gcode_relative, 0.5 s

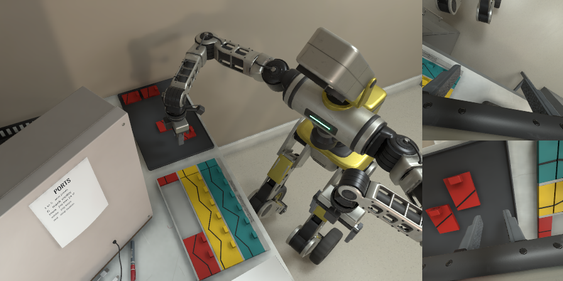R 362 -390 71, 1 0 -100, 33 94 1, 38. L 309 209 197, 0 0 -100, 0 100 0, 110. Base. Camera 872 309 1176, -42 -44 -80, -72 69 1

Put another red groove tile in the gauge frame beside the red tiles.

T1 G91 G1 X-48.8 Y-89.3 Z-5.3
